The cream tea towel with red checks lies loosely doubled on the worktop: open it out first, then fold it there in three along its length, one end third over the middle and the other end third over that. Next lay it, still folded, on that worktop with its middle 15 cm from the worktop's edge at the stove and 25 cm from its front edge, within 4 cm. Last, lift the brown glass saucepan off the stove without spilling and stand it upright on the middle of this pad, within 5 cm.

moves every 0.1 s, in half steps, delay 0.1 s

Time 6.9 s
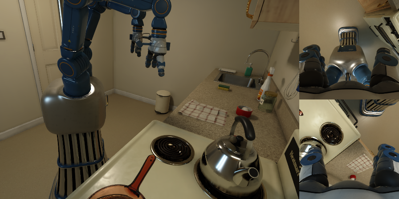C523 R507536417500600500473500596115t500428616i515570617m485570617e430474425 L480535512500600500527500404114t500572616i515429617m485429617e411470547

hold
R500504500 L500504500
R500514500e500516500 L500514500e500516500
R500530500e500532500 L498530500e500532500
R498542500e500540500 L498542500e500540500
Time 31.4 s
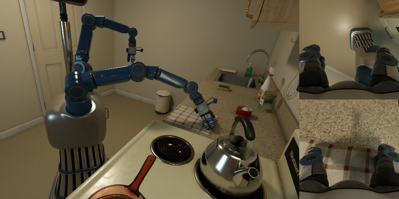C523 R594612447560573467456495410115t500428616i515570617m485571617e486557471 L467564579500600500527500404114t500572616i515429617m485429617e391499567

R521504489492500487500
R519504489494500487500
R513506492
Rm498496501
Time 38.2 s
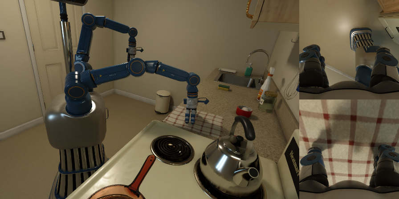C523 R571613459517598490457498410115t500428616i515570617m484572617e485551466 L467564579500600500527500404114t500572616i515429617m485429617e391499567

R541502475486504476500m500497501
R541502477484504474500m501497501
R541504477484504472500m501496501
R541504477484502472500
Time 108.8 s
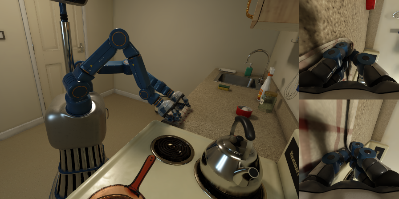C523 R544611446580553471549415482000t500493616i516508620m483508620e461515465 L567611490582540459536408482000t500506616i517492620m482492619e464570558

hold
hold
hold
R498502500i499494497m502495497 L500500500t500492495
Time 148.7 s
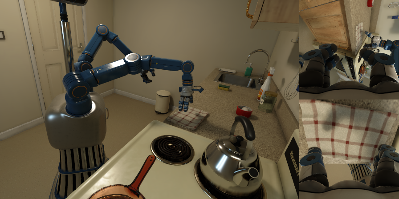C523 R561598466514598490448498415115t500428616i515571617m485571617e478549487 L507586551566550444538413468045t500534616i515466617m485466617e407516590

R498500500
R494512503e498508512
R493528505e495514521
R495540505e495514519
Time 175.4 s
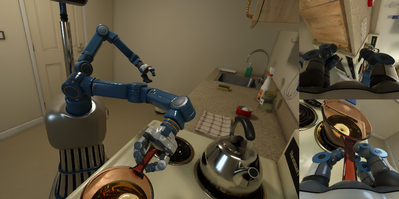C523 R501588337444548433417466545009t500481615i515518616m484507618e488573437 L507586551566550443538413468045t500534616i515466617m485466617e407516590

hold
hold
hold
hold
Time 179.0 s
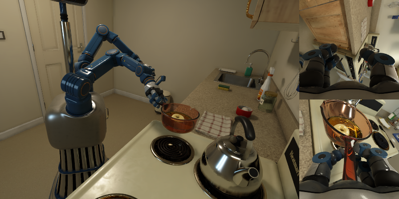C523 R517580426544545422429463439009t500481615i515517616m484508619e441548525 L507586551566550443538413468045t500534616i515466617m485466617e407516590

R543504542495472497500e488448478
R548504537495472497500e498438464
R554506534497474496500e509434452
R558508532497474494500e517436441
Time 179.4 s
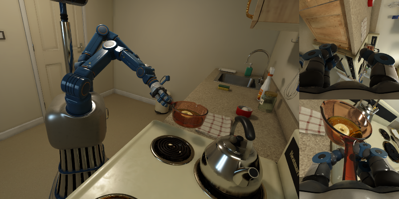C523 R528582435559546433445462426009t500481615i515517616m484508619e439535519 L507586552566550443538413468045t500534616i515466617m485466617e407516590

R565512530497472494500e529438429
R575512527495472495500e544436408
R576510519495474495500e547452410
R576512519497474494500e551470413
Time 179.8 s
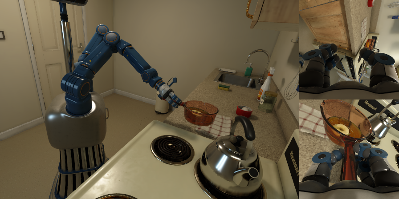C523 R540585441569546444458463417009t500481615i515517616m485508619e445522505 L507586552566550443538413468045t500534616i515466617m485466617e407516590

R576510521499474494500e552484417
R576510519499476494500e550494421
R569508514499478494500e548502430
R558508511499480494500e541506439
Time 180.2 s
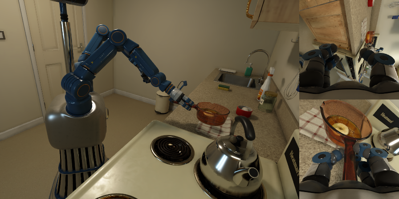C523 R557589445578546459475462411009t500481615i515518616m485508619e457519488 L507586552566550443538413468045t500534616i515466617m485466617e407516590

R548504511499482492500e534508448
R540502510499486492500e528510457
R529500506499490494500e521508466
R519500503499492494500e515506477
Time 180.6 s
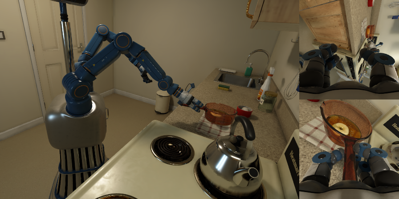C523 R571593447584546471489462408009t500481615i515517615m485508619e464522478 L507586551566550443538413468045t500534616i515466617m485466617e407516590

Re508502487
R500494502i500486490m503498499e503500491
Re501500496
R498494500501500492500e500500498
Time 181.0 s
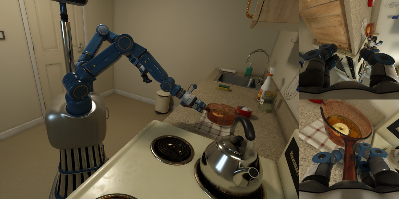C523 R574593448585546474492462408009t500481615i515517615m485508619e466523475 L507586551566550443538413468045t500534616i515466617m485466617e407516590

R496494503503500491500e500500498
hold
R498492500501500492500
R498492500501500492500
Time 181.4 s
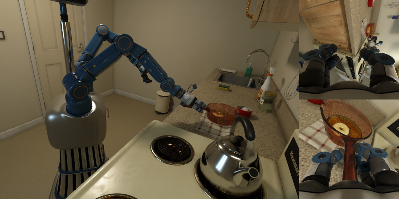C523 R574594448585546474492463407009t500481615i515517615m485508619e466523475 L507586551566550443538413468045t500534616i515466617m485466617e407516590

hold
R498494500
hold
hold
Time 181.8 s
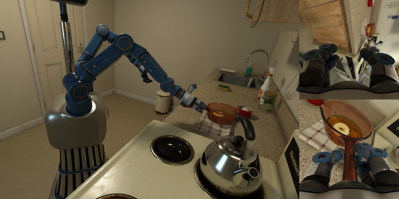C523 R574593448586545475491464407009t500481615i515517615m485508619e466523474 L507586551566550443538413468045t500534616i515466617m485466617e407516590

hold
hold
hold
hold
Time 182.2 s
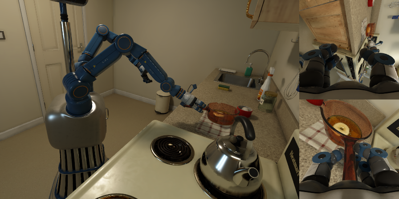C523 R574593448586545475491464407009t500481615i515517615m485508619e466523474 L507586551566550443538413468045t500534616i515466617m485466617e407516590

hold
hold
hold
hold
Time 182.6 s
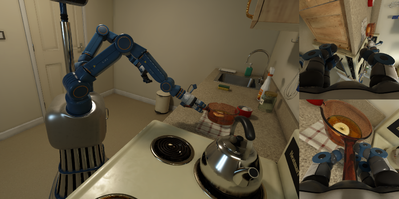C523 R574593448586545475491464407009t500481615i515517615m485508619e466523474 L507586551566550443538413468045t500534616i515466617m485466617e407516590

hold
hold
R496506501
R496516501
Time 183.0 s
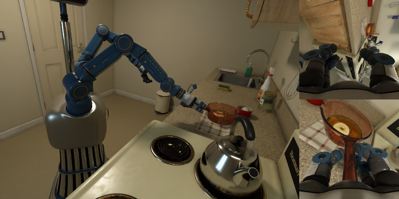C523 R574593448586545475491464407009t500481615i515517615m485508619e466523474 L507586551566550443538413468045t500534616i515466617m485466617e407516590

R498522500501500494500i500485490m502497499
R500518500
R498512502
R496506501499500494500
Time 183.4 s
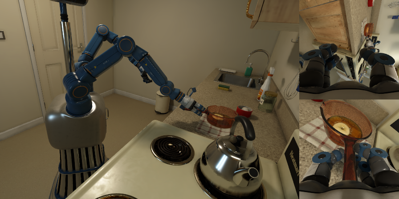C523 R574599448586545475491465407009t500481615i515517615m485509619e469525473 L507586551566550443538413468045t500534616i515466617m485466617e407516590

R496502501499500496500
R496500501500500498500
R498498500500500498500
R498496502500500500500
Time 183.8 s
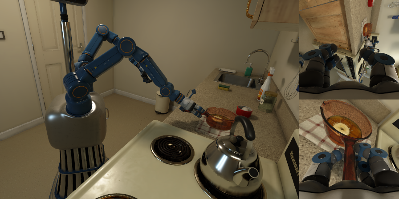C523 R574601448585546475492465407009t500481615i515517615m485509619e469526473 L507586551566550443538413468045t500534616i515466617m485466617e407516590

R498496500500500502500
R498498500500500502500
hold
hold
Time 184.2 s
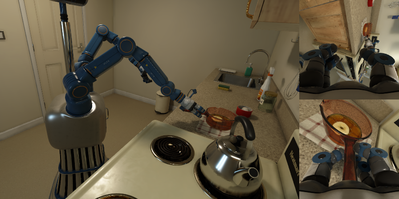C523 R574601448584549475493465407009t500481615i516518615m485509619e469526474 L507586552566550443538413468045t500534616i515466617m485466617e407516590

hold
hold
R498500500499500504500t500513492i499488492m501497498
R498502500t500505498i500496498m500499500
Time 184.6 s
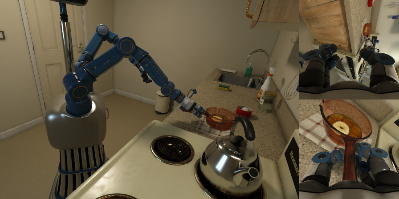C523 R574601448584549475493465407009t500481615i516518615m485509619e469526474 L507586551566550443538413468045t500534616i515466617m485466617e407516590

R498502500500500502500t500499500i500501500m500501499
Rt500498500i500501500m500502497
Rt500498500i500502500m501503497
Rt500497500i500503500m501507500
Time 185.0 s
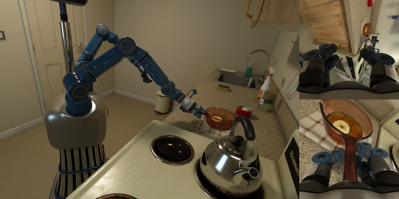C523 R574601448582551475493464407011t500481615i516519616m484510620e469526475 L507586552566550443538413468045t500534616i515466617m485466617e407516590

Rt500494500i500507500m501510499
Rt500487500i499513501m501519500
Rt500483501i499518502m500522500
Rt500482501i499519502m500523501
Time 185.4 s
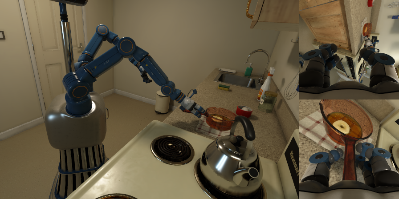C523 R574601448582551475494464407024t500475615i516524616m485517617e469526475 L507586552566550443538413468045t500534616i515466617m485466617e407516590

Rt500489500i500513501
Rt500494500i500506500m500510500
hold
hold
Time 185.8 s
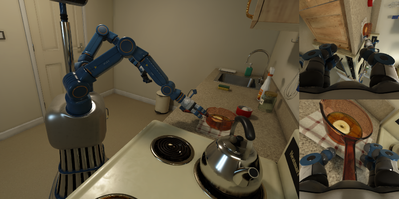C523 R574601448582551475494464407057t500459616i515540618m485538618e469526475 L507586552566550443538413468045t500534616i515466617m485466617e407516590

Rt500499500
hold
R500500500
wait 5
R498496500
R496486499504500499500
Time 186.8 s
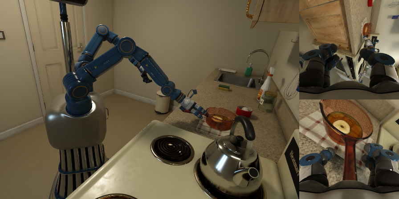C523 R574602448582551475494464407060t500458616i515540617m485540618e469526475 L507586552566550443538413468045t500534616i515466617m485466617e407516590

R494474499508500499500
R490466500510500498500
R488462502510500500500
R484462500510500500500
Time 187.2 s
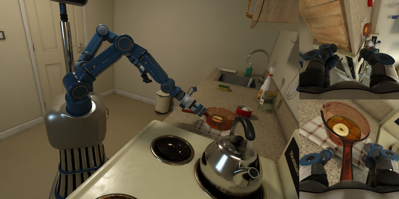C523 R573597448583551477493469405060t500458616i515540617m485540618e467522471 L507586551566550443538413468045t500534616i515466617m485466617e407516590

R480462501512500500500
R468460503512500500500
R456452503512500500500
R446446502514500502500
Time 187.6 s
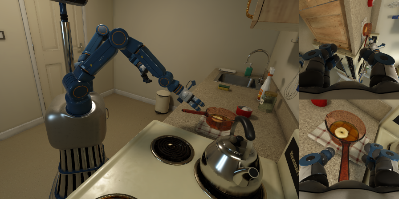C523 R568588448583553482493477403060t500458616i515540617m485540618e460514466 L507586551566550443538413468045t500534616i515466617m485466617e407516590

R442446503516500501500
R442448503516502501500
R444448503516502501500
R448452504514500502500
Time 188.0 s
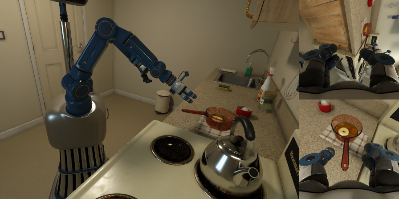C523 R555576449582556488493489401060t500458616i515540617m485540618e446504460 L507586551566550443538413468045t500534616i515466617m485466617e407516590

R454460503512500502500
R468470503508502501500
R480478501506502501500
R490488502
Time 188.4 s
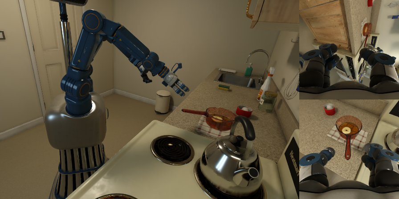C523 R546568450582557493493498400060t500458616i515540617m485540618e434498457 L507586551566550443538413468045t500534616i515466617m485466617e407516590

R496496499500500500500
R500500498
hold
hold
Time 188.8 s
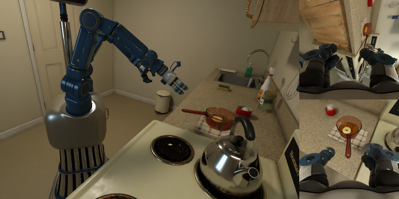C523 R544566450582558494492500400060t500458616i515540617m485540618e432498457 L507586551566550443538413468045t500534616i515466617m485466617e407516590

hold
hold
hold
hold
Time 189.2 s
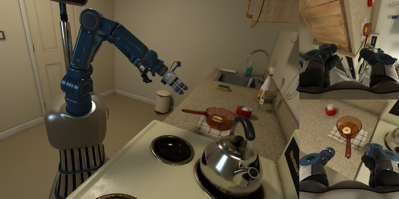C523 R544566450582558494492500400060t500458616i515540617m485540618e432498458 L507586551566550443538413468045t500534616i515466617m485466617e407516590

hold
hold
hold
hold
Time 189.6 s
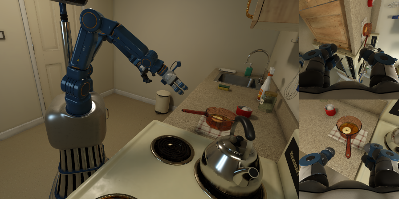C523 R544566450582558494492500400060t500458616i515540617m485540618e432498458 L507586552566550443538413468045t500534616i515466617m485466617e407516590

done
